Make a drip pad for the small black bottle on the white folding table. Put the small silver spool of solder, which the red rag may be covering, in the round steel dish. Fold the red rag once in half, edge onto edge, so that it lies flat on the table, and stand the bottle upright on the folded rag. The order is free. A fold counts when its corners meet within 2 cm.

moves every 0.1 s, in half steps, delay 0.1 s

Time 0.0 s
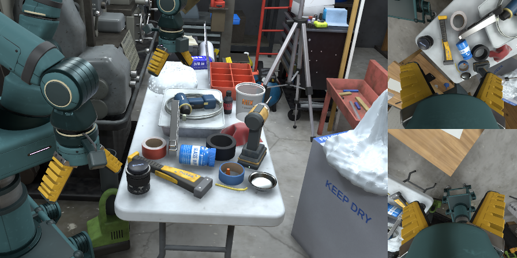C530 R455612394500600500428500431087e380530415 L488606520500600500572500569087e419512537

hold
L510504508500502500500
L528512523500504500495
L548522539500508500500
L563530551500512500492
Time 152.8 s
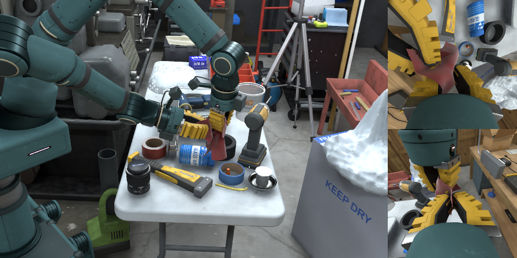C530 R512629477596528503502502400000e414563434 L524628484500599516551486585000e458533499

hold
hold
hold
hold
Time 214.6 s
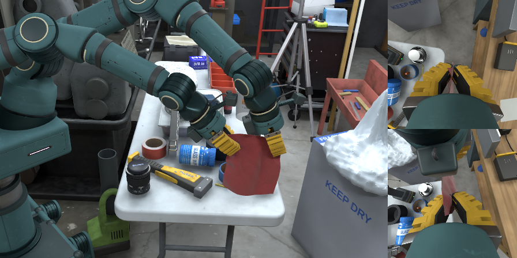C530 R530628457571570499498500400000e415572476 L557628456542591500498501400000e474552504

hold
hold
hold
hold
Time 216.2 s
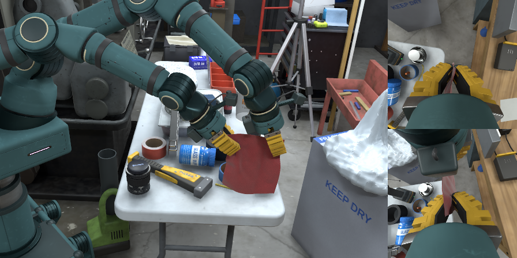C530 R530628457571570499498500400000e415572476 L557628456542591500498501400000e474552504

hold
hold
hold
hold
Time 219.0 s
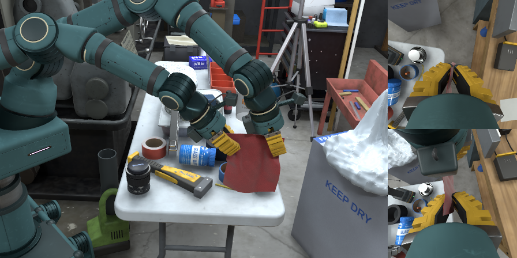C530 R530628457571570499498500400000e415572476 L557628456542591500498500400000e474552504

hold
hold
hold
hold
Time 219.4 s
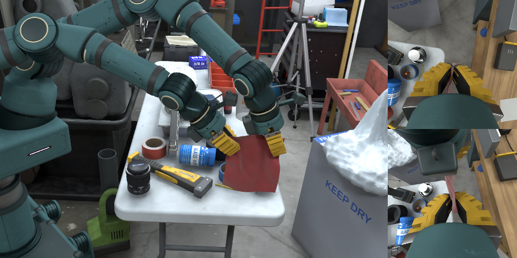C530 R530628457571570499498500400000e415572476 L557628456542591500498501400000e474552504

R500506500 L500506500e503508505
R500518500e500514496 L500518500e503520505
R500534500e500530496 L500534500e501534502
R502546499e501542497 L502546499e500542500
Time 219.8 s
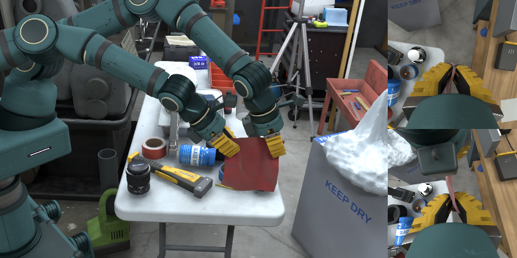C530 R530631457571570499498500400000e415575476 L557631457542591500498500400000e475557504

R500552500e502546499 L500552500e502544499
R500546500e502544499 L500548500e502542499
R500542500e500542500 L500542500e500540500
R500536500e500538500 L500534500e498538501
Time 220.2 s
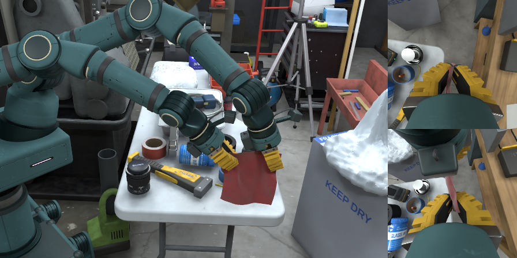C530 R530642457571571499498500400000e416585475 L557642456542591500498501400000e475566504

R500538500e500540500 L500536500e498538501
R500538500e500540500 L500538500e498540501
R500528500e498536501 L500530500e497536502
R500512500 L500514500
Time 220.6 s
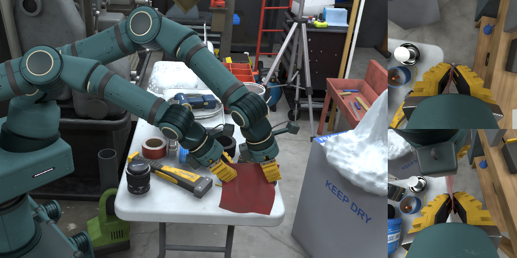C530 R530650457571571499498500400000e415594475 L557650456542591500498501400000e475575504

L499500498
R500498500
hold
hold
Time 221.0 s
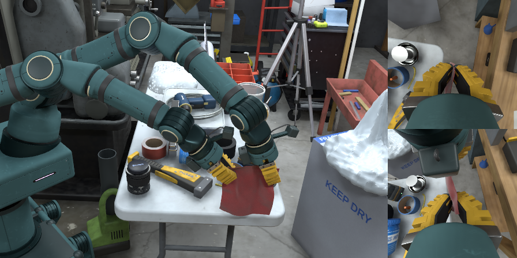C530 R530650457571570499498500400000e415594476 L557650456542591500498500400000e475575504

hold
hold
hold
Le503506510
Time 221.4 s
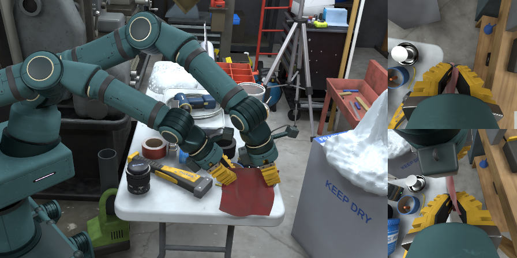C530 R530651457571570499498500400000e415594476 L557651456542591500498501400000e475575504

Le510514522
Le514520527
Le515524529
Le515526529
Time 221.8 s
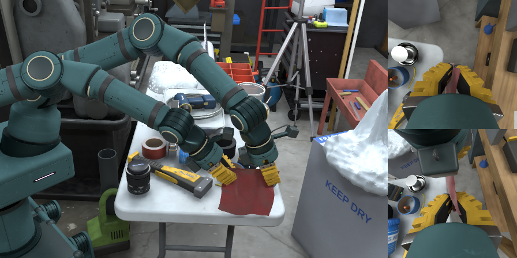C530 R530651457571570499498500400000e415594476 L557651456542591500498501400000e477579510

Le514526527
L500502500e514530527
Le514532527
Le513534525
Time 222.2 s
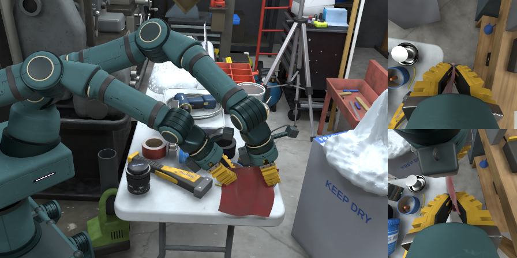C530 R530651457571570499498500400000e415594476 L557651456542591500498501400000e480586516

Le511536526
Le513540522
Le512542521
R500502500 Le511544519
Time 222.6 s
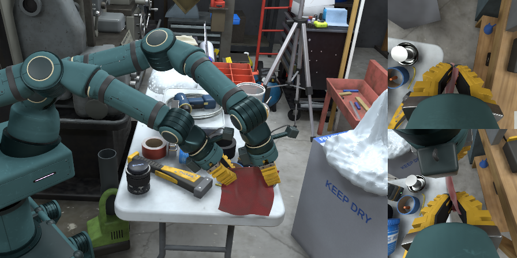C530 R530651457571570499498500400000e415594476 L557651456542591500498500400000e483594521

R497516499 L500516500
R495534499 L497534499499500498500e505526509
R495548499 L495548499
R494554501 L494556501
